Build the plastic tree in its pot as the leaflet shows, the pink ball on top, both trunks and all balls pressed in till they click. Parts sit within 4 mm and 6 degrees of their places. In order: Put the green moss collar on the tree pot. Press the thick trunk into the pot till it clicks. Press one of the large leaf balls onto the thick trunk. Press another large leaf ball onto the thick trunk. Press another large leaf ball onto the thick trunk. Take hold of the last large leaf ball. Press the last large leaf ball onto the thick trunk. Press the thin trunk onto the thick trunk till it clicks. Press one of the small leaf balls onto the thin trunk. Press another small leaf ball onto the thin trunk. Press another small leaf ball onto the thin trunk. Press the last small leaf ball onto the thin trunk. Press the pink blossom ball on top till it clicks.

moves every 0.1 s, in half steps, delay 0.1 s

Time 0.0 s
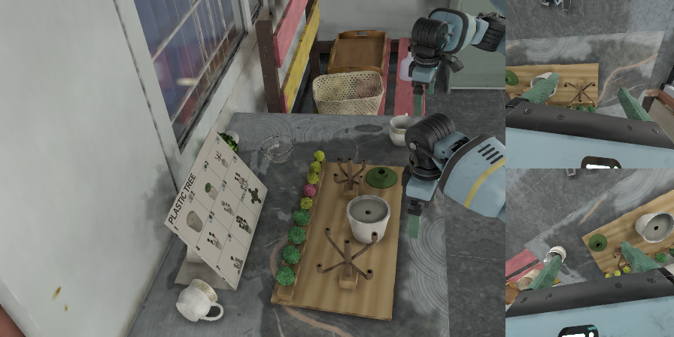C539 R594710558500600500449500414110e650684602 L563704442500600500450500414110e610669384

hold
R500492500 L500494500
R500476500e498490496 L502478500e506476500
R502458498500500502500e498476492 L502460500500500502500e510454500
R502448498e500464492 L500448500e510442502
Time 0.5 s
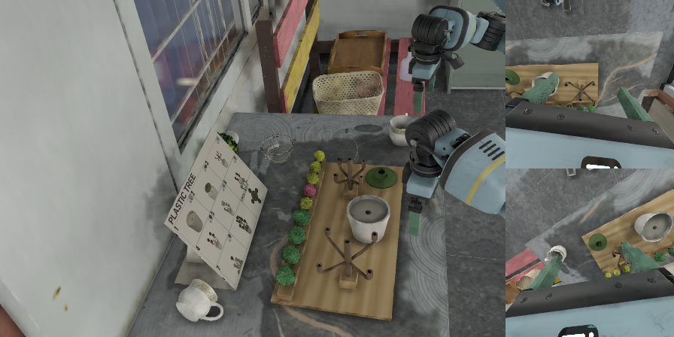C539 R594705558499600500449500414110e650681601 L563699442499600500450500414110e611664384

R500452500e502460490 L500450498500500500500e508444502
R500460500e502462492 L500458500e508446502
R498476502e504470496 L498474500e504454500
R498494502500500498500e500490498 L498492502500500498500
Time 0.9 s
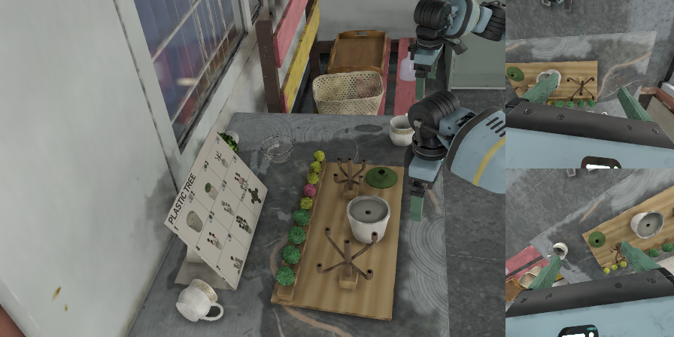C539 R594696558499600500450500414110e650673600 L563690442499600500450500414110e612653385

hold
R500506500 L498504500
hold
hold
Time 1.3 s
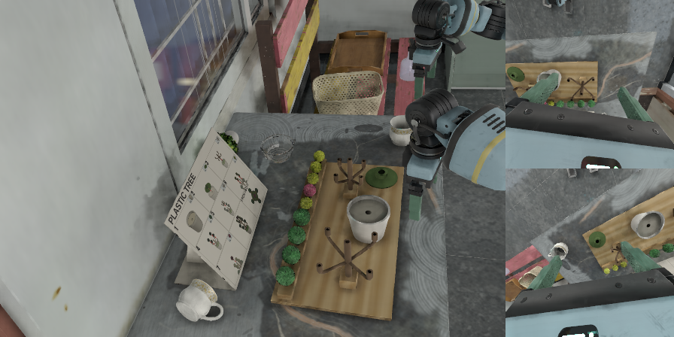C539 R594697558500600500449500414110e650673600 L563691442500600500450500414110e612652385

B501501501
B507505506
B518511515
B530519525
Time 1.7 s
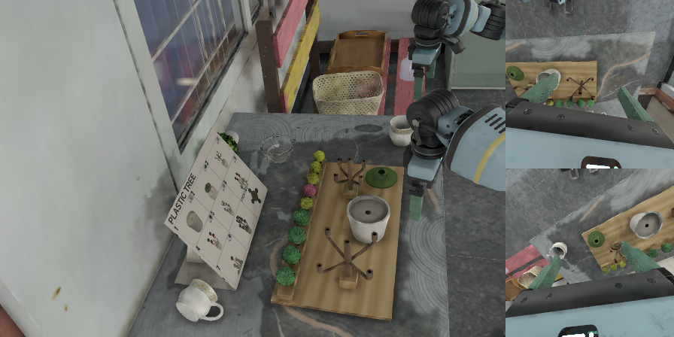C539 R590696556500600500451500413110e644673599 L561690439499600500451500413110e610652383

B540526533
B547532539
B550534543
L500500498 B550535544
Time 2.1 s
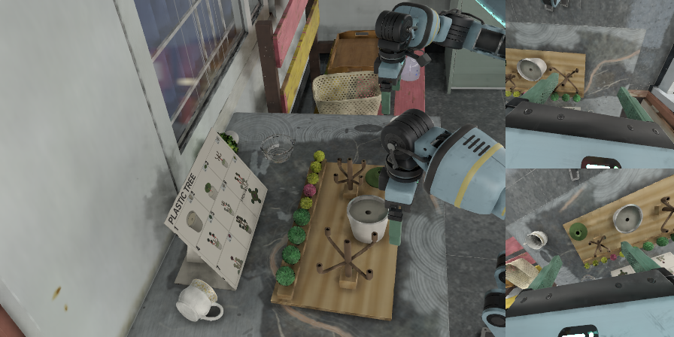C539 R559697541500600500461500408110e610673590 L544691422500600500461500408110e600652372

B547533541
B542528536
B533522528
B523515520
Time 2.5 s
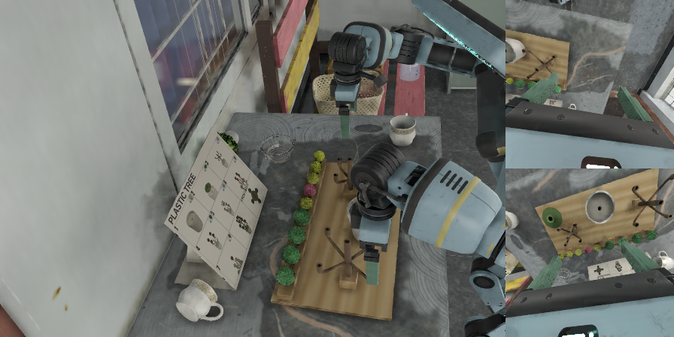C539 R532697523501600500472500404110e577673577 L529691403500600500472500404110e592652360

B511507510
hold
hold
hold
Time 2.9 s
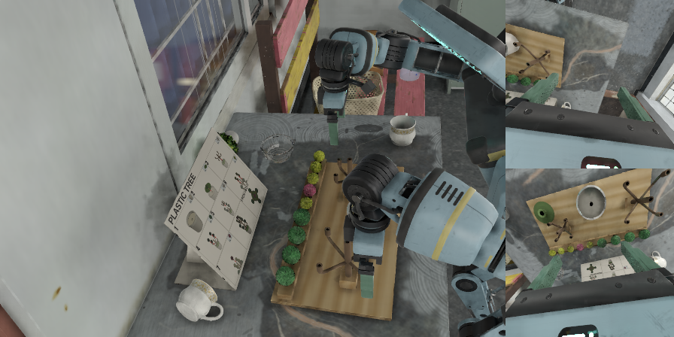C539 R529697521500600500473500404110e573673575 L529691401500600500473500404110e591652358

hold
hold
hold
hold
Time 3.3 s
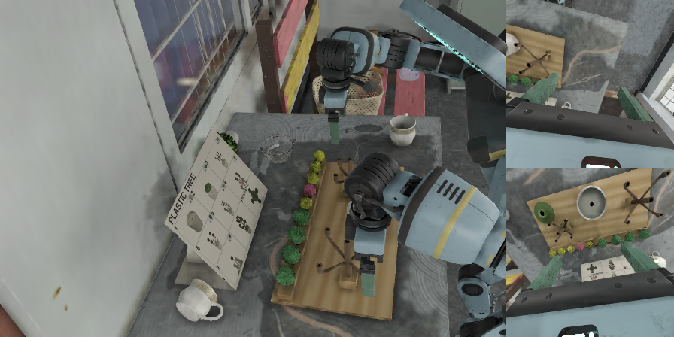C539 R529697521500600500473500404110e573673575 L529691401500600500473500404110e591652358

hold
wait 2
E488502
E461507
E428513
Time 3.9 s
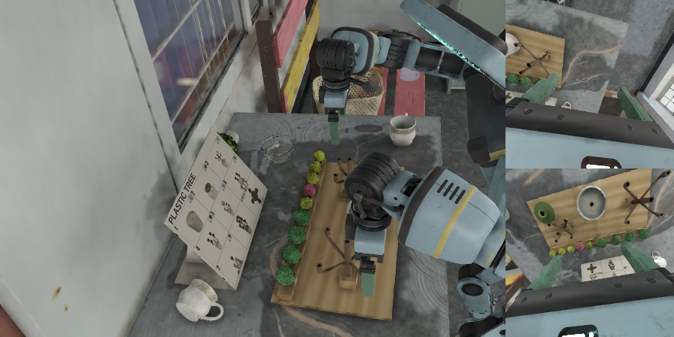C539 R529697521500600500473500404110e573673575 L529691401500600500473500404110e591652358

E404517
E399518
E417515
E449509
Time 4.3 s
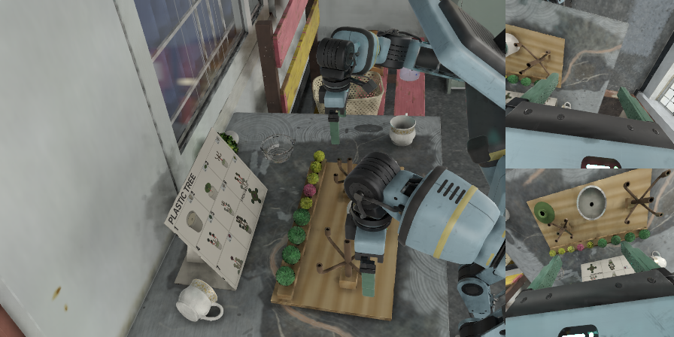C539 R529697521500600500473500404110e573673575 L529691401500600500473500404110e591652358

hold
hold
hold
hold
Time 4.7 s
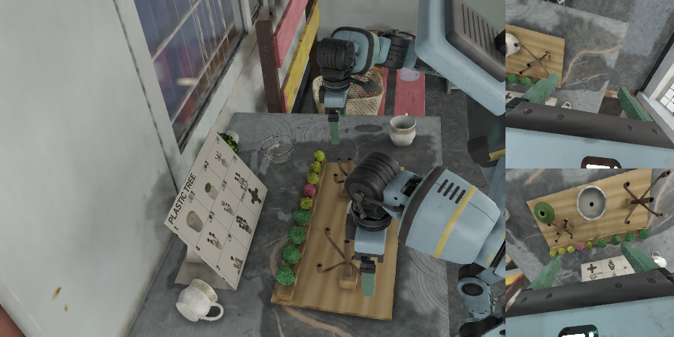C539 R529697521500600500473500404110e573673575 L529691401500600500473500404110e591652358

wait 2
R509516510500496500460e506500519
R519536521500490500460e517500543
R533556538500484500460e531500566
R542570550500480500466e540496578
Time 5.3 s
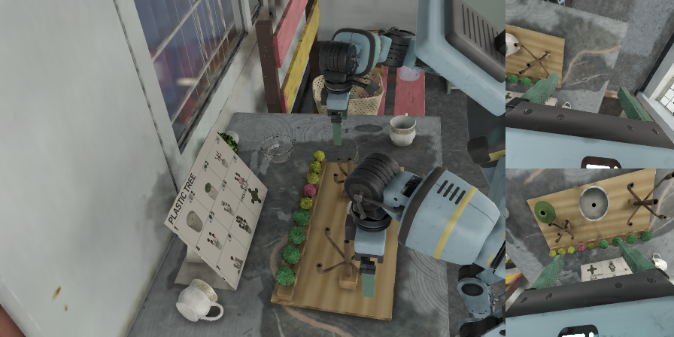C539 R531702524500600500478500402089e576673584 L529691401500600500473500404110e591652358

R546582555500478500500e548498582
R546584555499476498500e546516574
R546584555499476498500e541536565
R544586555499476498500e542548562
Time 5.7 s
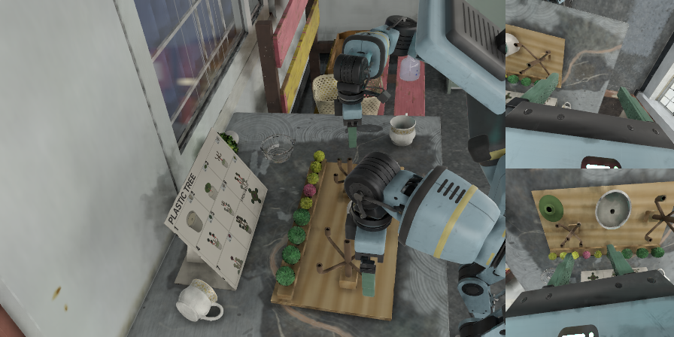C539 R541720536500600500495500400062e585677600 L529691401500600500473500404110e591653358

R544584555500476500500
R546588555500476500500
R547588552500476500500
R547584552500478500500
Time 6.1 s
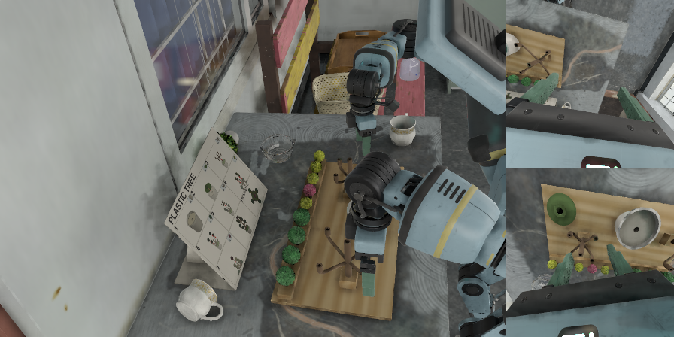C539 R551739548500600500513500401062e596688612 L529691401500600500473500404110e591652358

R548582554500478500500
R550584554500476500500
R550582554500476500500e564530537
R546576553500478500500e562524531
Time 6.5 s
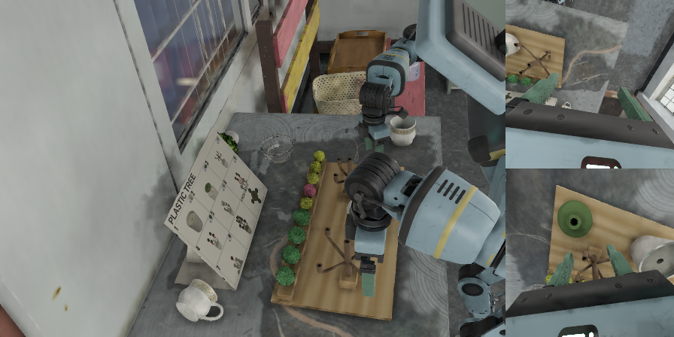C539 R561757559500600500530500405062e609696622 L529691401500600500473500404110e591652358

R534558542500484500500
R521540527500488500500
R510526514
R504510505
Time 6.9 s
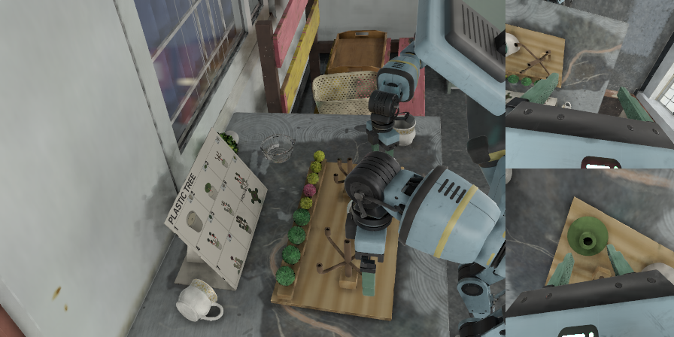C539 R567768568500600500541500409062e617700625 L529691401500600500473500404110e591652358

hold
hold
R498500501
hold
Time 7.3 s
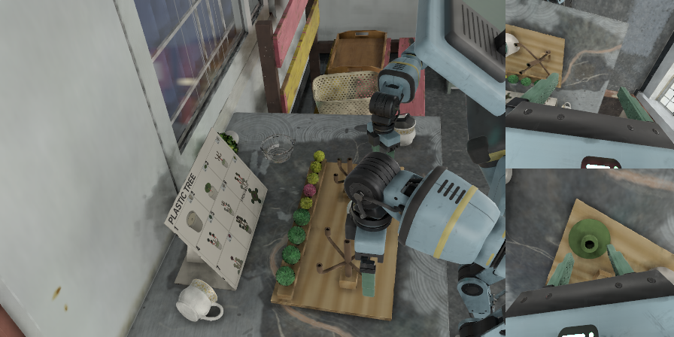C539 R567769568500600500541500409062e617700625 L529691401500600500473500404110e591652358

R500500500
hold
R500502500
R498514501
R498528501
R498546499
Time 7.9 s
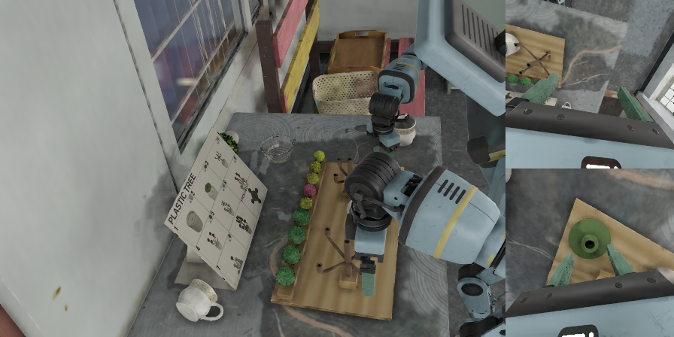C539 R567771568500600500541500409062e617701625 L529691401500600500473500404110e591652358

R497558497
R498550499
R500534500
R501518502
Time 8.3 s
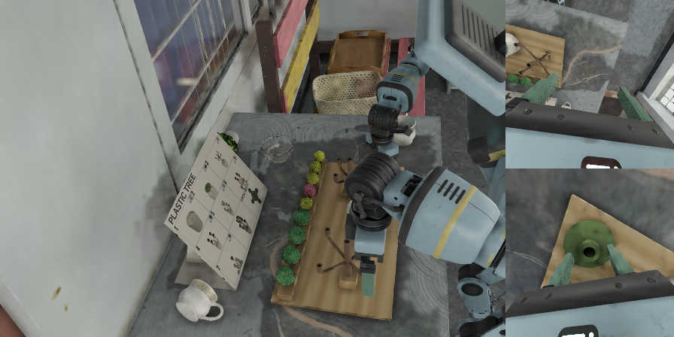C539 R567781568500600500541500409062e615706624 L529691401500600500473500404110e591652358

R502508499
R500502500
hold
R500500500
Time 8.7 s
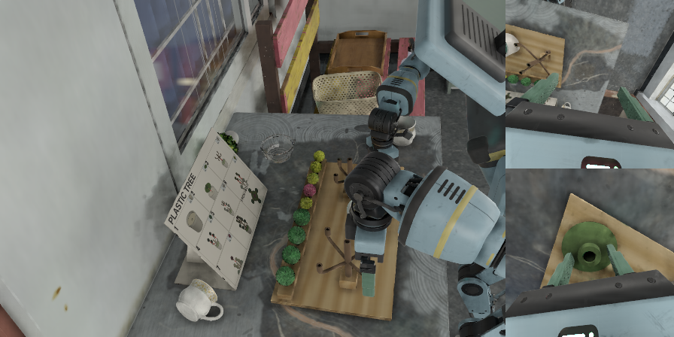C539 R567783568500600500541500409062e615706623 L529691401500600500473500404110e591652358

hold
hold
R500500500500498500465
hold
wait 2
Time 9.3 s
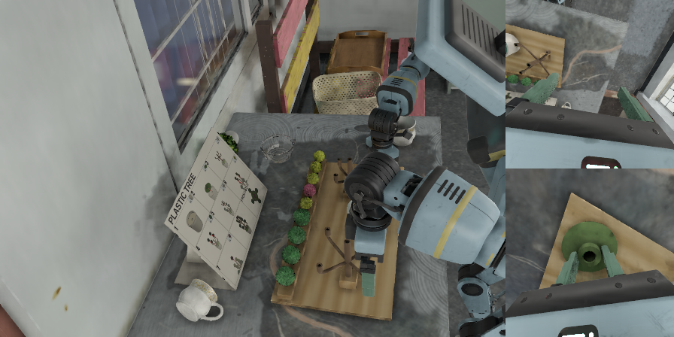C539 R567783568500600500542500409038e615706624 L529691401500600500473500404110e591652358

hold
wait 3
R500482500
R501460496
R499440471e482472497
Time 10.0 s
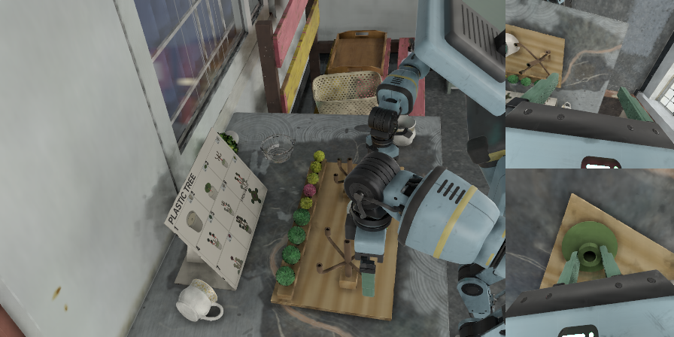C539 R567781568500600500542500409038e615706624 L529691401500600500473500404110e591652358

R499430444e460470485
R500430425
R500436416
R497440409
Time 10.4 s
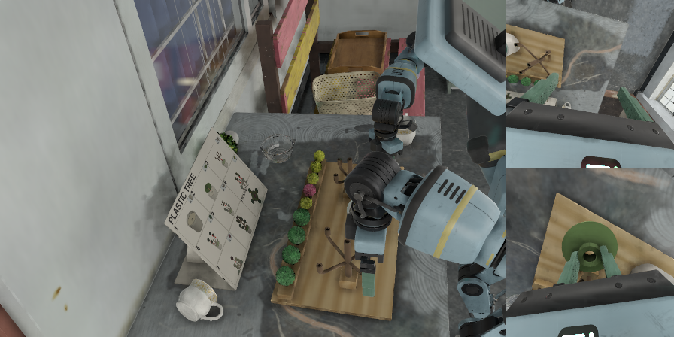C539 R567765553499600500542500409038e605699619 L529691401500600500473500404110e591652358

R493442408
R483450405
R471458404e419478427
R455472407e424482421
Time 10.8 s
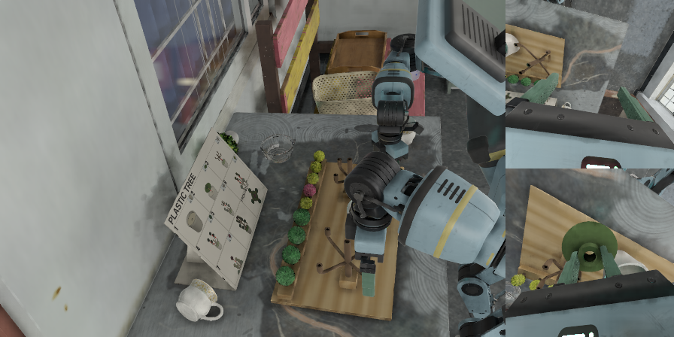C539 R564754532500600500542500409038e588695605 L529691401500600500473500404110e591652358

R442486413e433490418
R434494420
R434496426
R447502443
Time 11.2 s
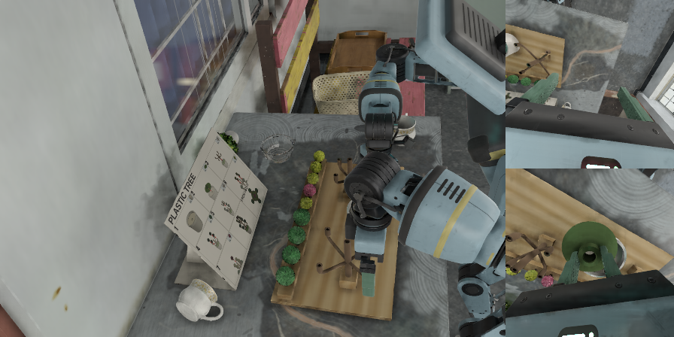C539 R551751514501600500542500409038e576694587 L529691401500600500473500404110e591652358

R463502461
R480500483
R493500496
R498500501
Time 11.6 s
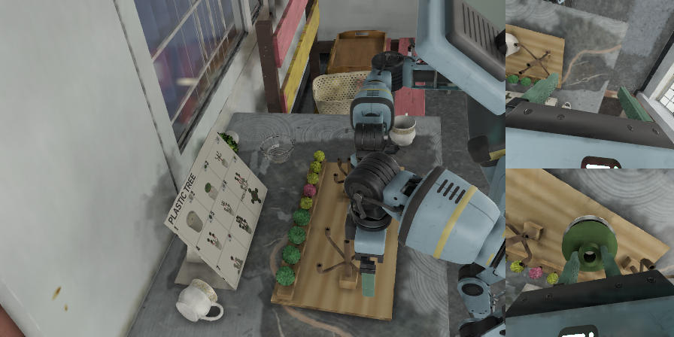C539 R546751509500600500542500409038e573694581 L529691401500600500473500404110e591652358

hold
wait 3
R501514502
R501528502
R500540500
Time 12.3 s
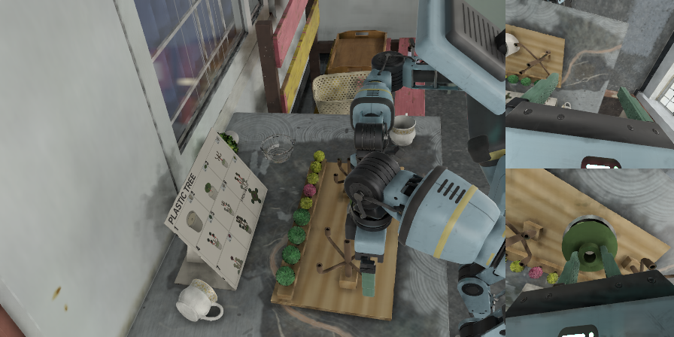C539 R546752509500600500542500409038e573695581 L529691401500600500473500404110e591652358

R498540501
R498534499
R500522500
R502512499
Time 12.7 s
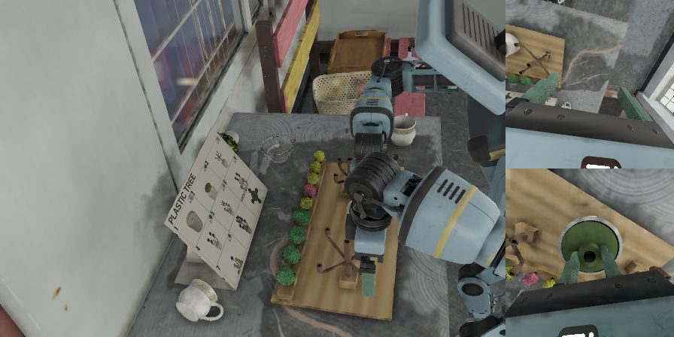C539 R546760509500600500542500409038e573699581 L529691401500600500473500404110e591652358

hold
hold
hold
R500500500500500500518
hold
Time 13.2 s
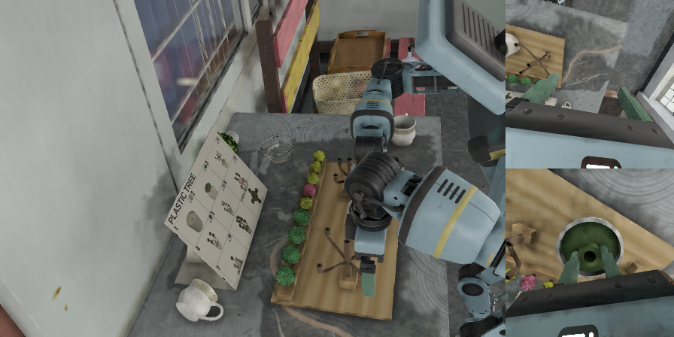C539 R546762509500600500542500409038e573700581 L529691401500600500473500404110e591652358

hold
hold
hold
hold
R500480500
